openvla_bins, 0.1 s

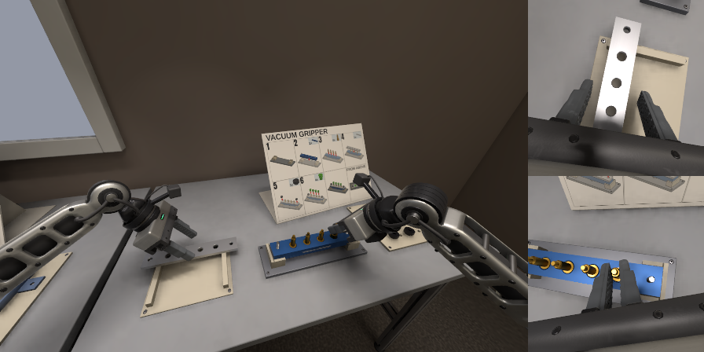R 192 139 471, -34 43 83, 83 -28 48, 11. L -191 176 455, 53 66 53, 24 49 -84, 59. Base. Camera 434, 0 -87 -50

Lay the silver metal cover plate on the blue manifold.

128 130 129 128 128 128 0 128 132 130 128 128 128 137 128 128 128
